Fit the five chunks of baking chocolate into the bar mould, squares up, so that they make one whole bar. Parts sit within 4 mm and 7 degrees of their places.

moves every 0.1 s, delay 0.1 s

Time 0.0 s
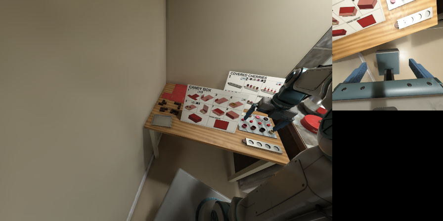C548 R609609325500600500585500448110e556522260 E531548

hold
E491499
E470496
E438493
E404489
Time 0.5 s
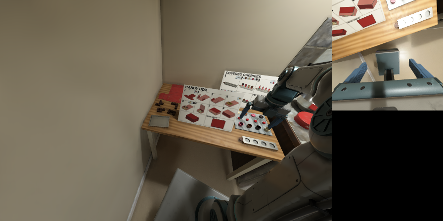C547 R599609336500600500590500457110e553523266 E525547

E376485
E357483
E351482
E357483
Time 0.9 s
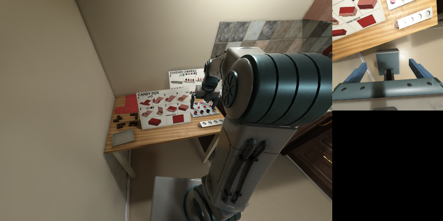C544 R539610369500600500600500503110e530524286 E498544

E375485
E404489
E441493
hold
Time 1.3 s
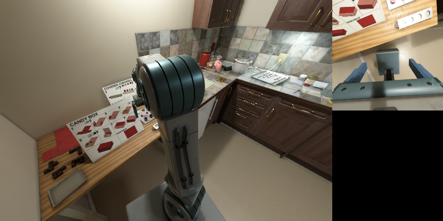C541 R465612370500600500586500551110e498525293 E469540

hold
hold
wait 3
E501501
E515505
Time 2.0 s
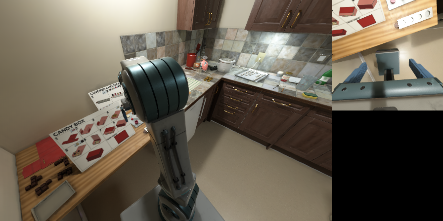C540 R456612367500600500582500557110e494525293 E465540

E544514
E579526
E608535
E623540
